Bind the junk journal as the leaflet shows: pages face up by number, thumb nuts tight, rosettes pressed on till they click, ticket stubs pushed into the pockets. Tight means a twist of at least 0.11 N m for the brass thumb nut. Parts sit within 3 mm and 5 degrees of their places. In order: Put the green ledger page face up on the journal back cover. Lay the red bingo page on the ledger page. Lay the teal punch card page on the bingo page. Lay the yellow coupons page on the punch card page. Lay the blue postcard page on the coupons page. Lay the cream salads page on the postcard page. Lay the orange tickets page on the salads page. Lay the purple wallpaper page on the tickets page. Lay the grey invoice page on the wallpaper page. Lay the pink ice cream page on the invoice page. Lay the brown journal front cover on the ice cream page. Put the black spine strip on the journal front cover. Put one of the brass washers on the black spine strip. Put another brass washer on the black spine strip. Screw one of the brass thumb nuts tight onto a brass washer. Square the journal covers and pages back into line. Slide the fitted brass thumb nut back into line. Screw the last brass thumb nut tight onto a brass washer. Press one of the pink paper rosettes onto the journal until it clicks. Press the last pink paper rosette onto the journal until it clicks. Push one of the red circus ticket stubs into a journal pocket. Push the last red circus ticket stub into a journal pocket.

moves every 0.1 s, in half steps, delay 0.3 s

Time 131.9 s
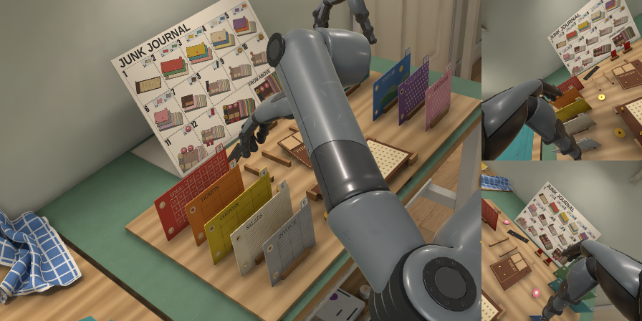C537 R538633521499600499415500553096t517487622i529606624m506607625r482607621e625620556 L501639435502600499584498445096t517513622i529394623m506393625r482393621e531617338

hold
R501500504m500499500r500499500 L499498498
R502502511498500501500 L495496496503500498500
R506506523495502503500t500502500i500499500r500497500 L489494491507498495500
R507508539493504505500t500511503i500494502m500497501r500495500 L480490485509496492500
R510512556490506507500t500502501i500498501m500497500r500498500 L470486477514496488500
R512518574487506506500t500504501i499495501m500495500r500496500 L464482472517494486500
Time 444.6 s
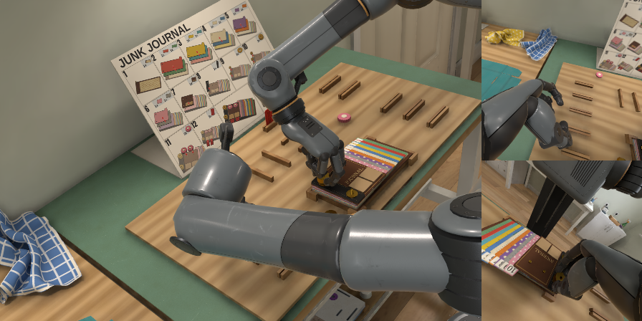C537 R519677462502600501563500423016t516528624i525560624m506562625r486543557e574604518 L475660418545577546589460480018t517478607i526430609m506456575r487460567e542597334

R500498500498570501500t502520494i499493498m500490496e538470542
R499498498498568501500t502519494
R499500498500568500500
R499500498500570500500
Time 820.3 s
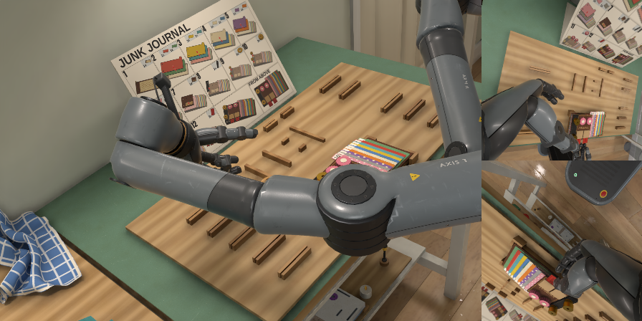C537 R553682455425514565511599493010t517534623i525560624m506561625r487541567e580606497 L480649450590532531541414469083t517503623i528404625m506403625r487460567e520622377

R497496502
R497496502
hold
hold
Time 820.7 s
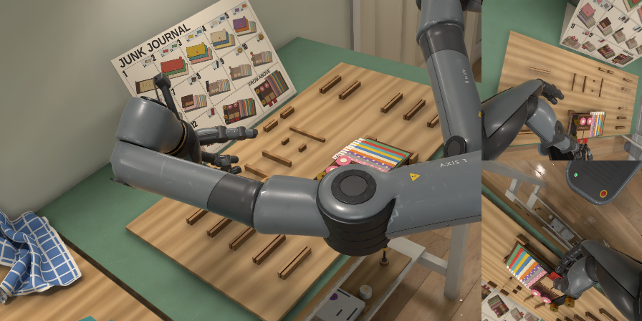C537 R553681456425514565512599493010t517534623i525560624m506561625r487541567e581605498 L480649450590532531541414469083t517503623i528404625m506403625r487460567e520622377

hold
R501502502
hold
R498504501
hold
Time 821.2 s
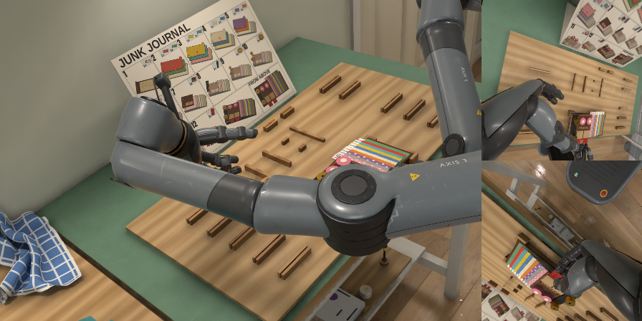C537 R552681456425514565511599493010t517534623i525560624m506561625r487541567e581605498 L480649450590532531541414469083t517503623i528404625m506403625r487460567e520622377

R497502502
hold
hold
R498500501
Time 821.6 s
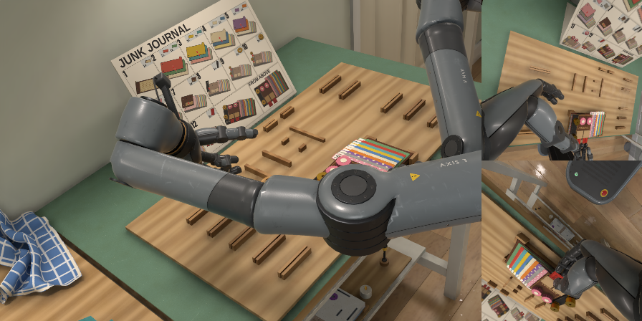C537 R552681456425514565511599493010t517534623i525560624m506561625r487541567e581605498 L480649450590532531541414469083t517503623i528404625m506403625r487460567e520622377

hold
R497500499
Rm500500499
Ri500501500
R498500501
hold
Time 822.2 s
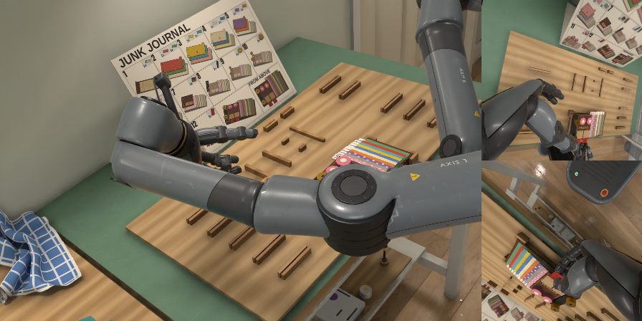C537 R551681457425514565511599493010t517534623i525560624m506561625r487541567e581605498 L480649450590532531541414469083t517503623i528404625m506403625r487460567e520622377

hold
hold
R500500500
hold
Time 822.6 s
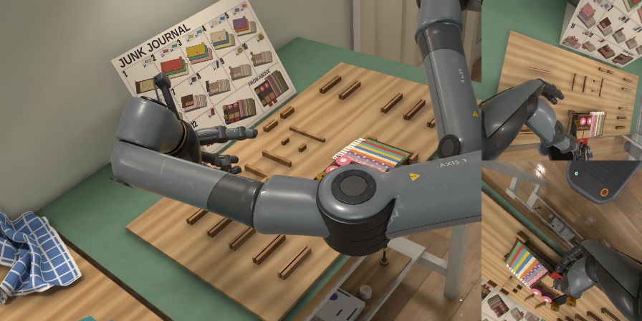C537 R551681457425514565511599493010t517534623i525561624m506561624r487541567e581605499 L480649450590532531541414469083t517503623i528404625m506403625r487460567e520622377

hold
R502502499
hold
R503502498
R504502495
R505500494
R500498490
R494498487
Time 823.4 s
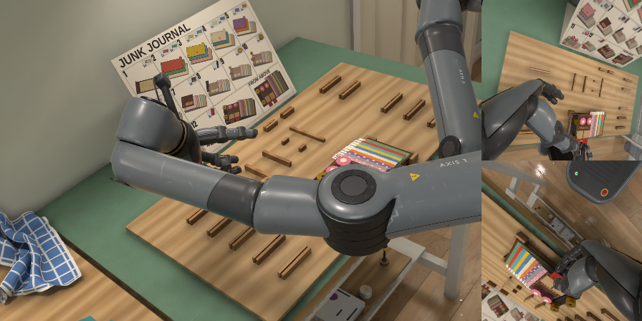C537 R551682456425514565511599493010t517534623i525561624m506561624r487541567e581605498 L480649450590532531541414469083t517503623i528404625m506403625r487460567e520622377

R490498485
R487498485
R487498485
R484498484
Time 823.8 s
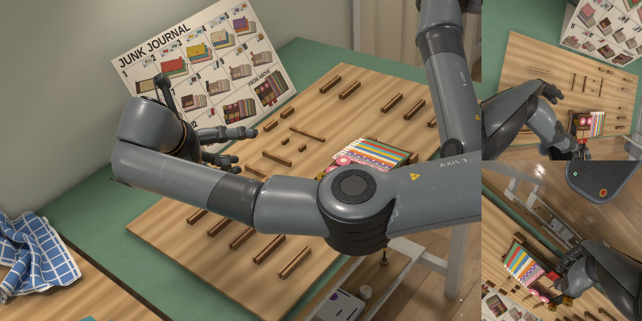C537 R550681453425514565511599492010t517534623i525561624m506561624r487541567e580606496 L480649450590532531541414469083t517503623i528404625m506403625r487460567e520622377

R484498484
R485498486
R490498490
R494498495
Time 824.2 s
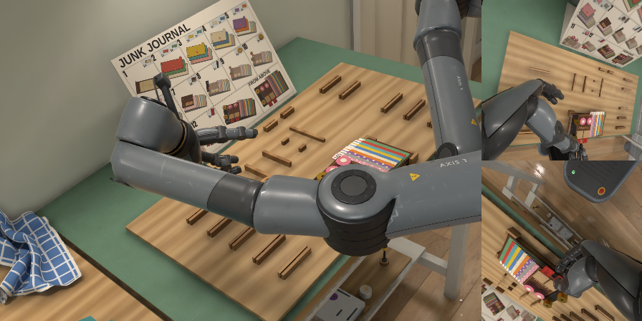C537 R547681451425514565512599493010t517534623i525561624m506561624r487541567e579607493 L480649450590532531541414469083t517503623i528404625m506403625r487460567e520622377

R497498499
R498500501
hold
hold
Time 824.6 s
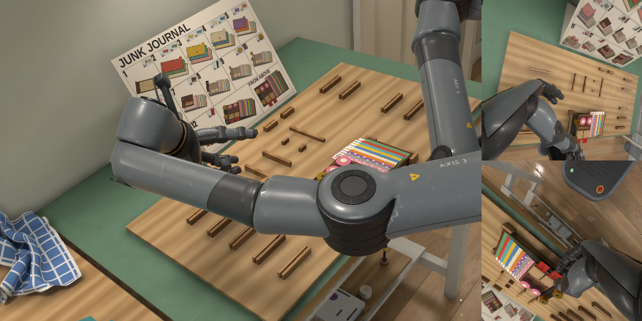C537 R546681449425514565512599493010t517534623i525561624m506561624r487541567e579607492 L480649450590532531541414469083t517503623i528404625m506403625r487460567e520622377

hold
hold
R499500503
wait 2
R498500501
hold
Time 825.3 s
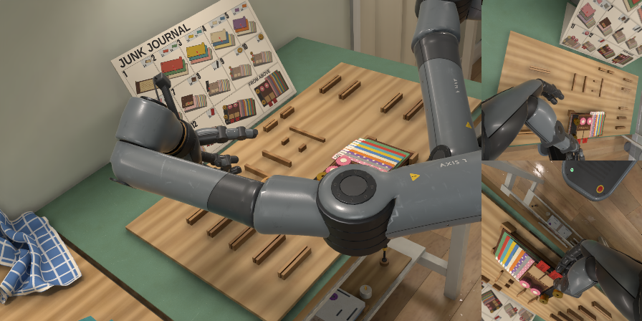C537 R545681449425514565511599493010t517534623i525561624m506561624r487541567e579607492 L480649450590532531541414469083t517503623i528404625m506403625r487460567e520622377

R499500503
Rm500500501
hold
R497500502
hold
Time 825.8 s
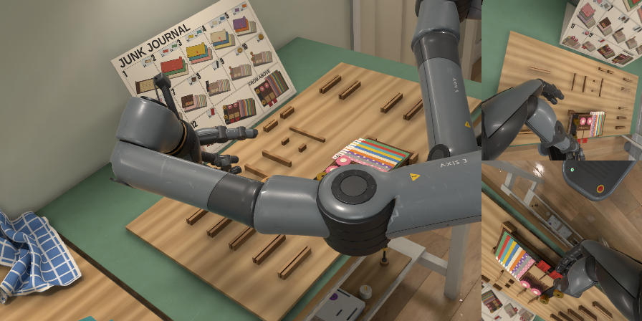C537 R545681449425514565512599493010t517534623i525561624m506560624r487541567e579607493 L480649450590532531541414469083t517503623i528404625m506403625r487460567e520622377

hold
hold
hold
Rm500502501
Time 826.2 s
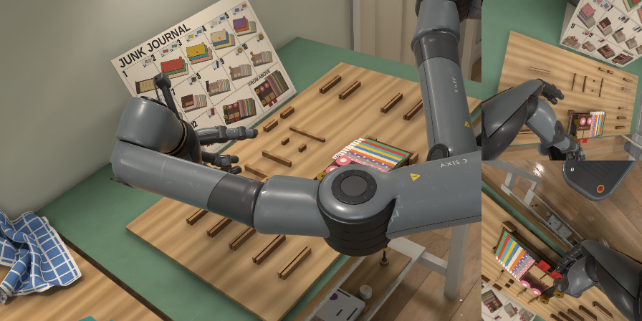C537 R545681449425514565512599493010t517534623i525561624m506559624r487541567e579607493 L480649450590532531541414469083t517503623i528404625m506403625r487460567e520622377

R500500500
hold
R502500499
Rm500502501
R503500498
R505500497
R505500494t500499500m500501500
R507496493499498498500m500500499
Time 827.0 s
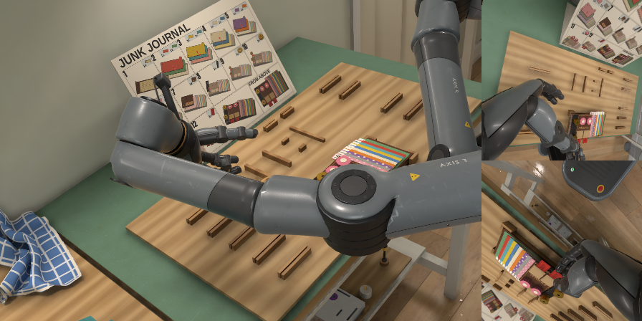C537 R545681449425514565511599493010t517534623i525561624m506560625r487541567e579607492 L480649450590532531541414469083t517503623i528404625m506403625r487460567e520622377

R510492493499496498500t500497500i500502500m500502499
R509480496498492497500
R507468500495488493500t500497500i500503500m500503500
R507462503493486490500t500496500i500504500m500503500
